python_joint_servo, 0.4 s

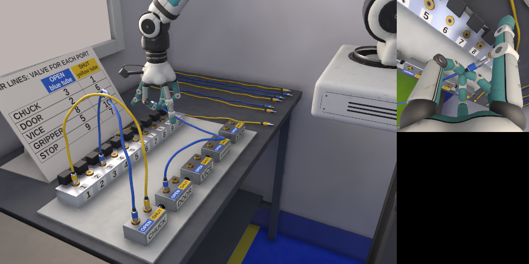R joints -9 46 93 0 42 115, 626 88 994, -1 0 -100, -29 -96 0, 4, tips 0 -8 133, 95 -31 143, 6 8 133, -7 8 134, -90 -29 145. Torso joints 840. Base. Camera 54 900 1442, 42 -77 -47, -88 -47 -1
arm.servo_j([-0.151, 0.796, 1.630, 0.009, 0.726, 2.012])
arm.gripper.move(0.004)
arm.move_thumb(0.000, -0.008, 0.133)
arm.move_index(0.095, -0.031, 0.143)
arm.move_middle(0.006, 0.008, 0.133)
arm.move_ring(-0.007, 0.008, 0.134)
arm.move_little(-0.090, -0.029, 0.145)
torso.move(0.840)
base.move(0.000, 0.000, 0.000)

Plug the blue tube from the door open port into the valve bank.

arm.servo_j([-0.293, 1.013, 1.306, 0.069, 0.988, 1.855])
arm.gripper.move(0.000)
arm.move_thumb(0.000, 0.002, 0.125)
arm.move_index(0.099, -0.032, 0.139)
arm.move_middle(-0.001, 0.000, 0.125)
arm.move_ring(0.000, 0.000, 0.126)
